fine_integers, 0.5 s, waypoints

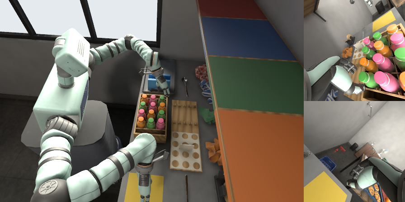R 441 -444 941, -2 -13 -99, -14 -98 13, 11, tips 13 27 105, 18 51 105, 3 52 105. L 553 59 937, 4 2 -100, -57 82 -1, 40, tips 13 -13 104, 17 -66 105, 3 -65 105. Base. Camera 449 -569 1645, 5 63 -77, 100 -6 1
44061,-44420,94122,29990,-2202,-163,1126,1256,2724,10463,1762,5069,10522,320,5152,10475,55309,5872,93666,-9280,29516,61,3990,1281,-1306,10434,1743,-6568,10530,321,-6545,10504,0,0,0

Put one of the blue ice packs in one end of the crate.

44070,-44355,94143,29984,-2201,-164,1062,1244,2734,10462,1731,5106,10460,317,5156,10472,53341,18718,93451,-638,31265,-31,4003,1284,-1315,10436,1740,-6586,10531,324,-6551,10500,-1,-4,-1
